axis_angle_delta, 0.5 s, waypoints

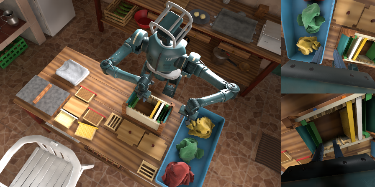R 383 9 234, 5 4 -100, 12 99 5, 30. L 402 334 303, 0 0 -100, -1 -100 0, 36. Base. Camera 1020 252 1548, -45 -18 -88, -47 88 6

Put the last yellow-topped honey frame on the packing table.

right position: -0.7 10.2 -0.9; rotation: -0.33 0.32 0.89 6.7; gripper: 2.6
left position: 0.0 0.0 0.0
base: 0.0 0.0 0.0
